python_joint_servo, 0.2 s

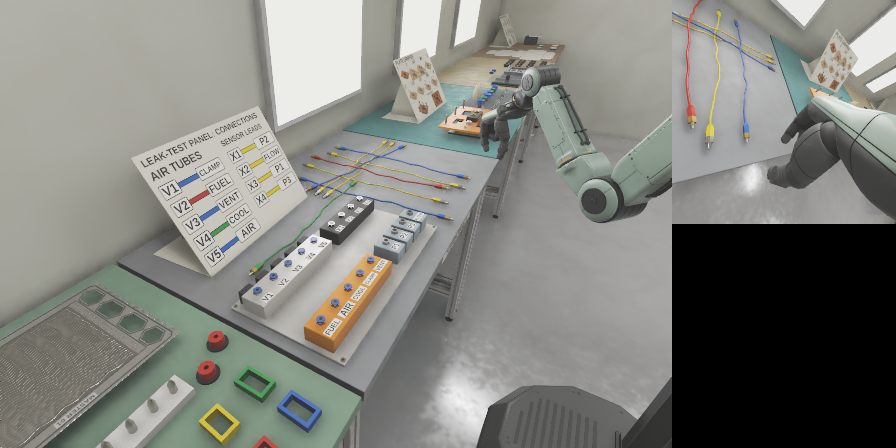R joints 41 19 111 -5 -93 -5, 509 -381 963, -8 -8 -99, 76 -65 -1, 30, tips 19 20 149, 20 85 150, 8 52 90, -13 48 80. Torso joints 664. Base. Camera 330 808 1410, 45 -70 -55, -85 -53 -2
arm.servo_j([0.718, 0.325, 1.938, -0.081, -1.622, -0.084])
arm.gripper.move(0.030)
arm.move_thumb(0.019, 0.020, 0.149)
arm.move_index(0.020, 0.085, 0.150)
arm.move_middle(0.008, 0.052, 0.090)
arm.move_ring(-0.013, 0.048, 0.080)
torso.move(0.664)
base.move(0.000, 0.000, 0.000)

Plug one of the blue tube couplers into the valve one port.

arm.servo_j([0.645, 0.337, 1.886, -0.234, -1.607, 0.076])
arm.gripper.move(0.021)
arm.move_thumb(0.019, 0.026, 0.149)
arm.move_index(0.020, 0.082, 0.150)
arm.move_middle(0.008, 0.053, 0.090)
arm.move_ring(-0.013, 0.048, 0.081)
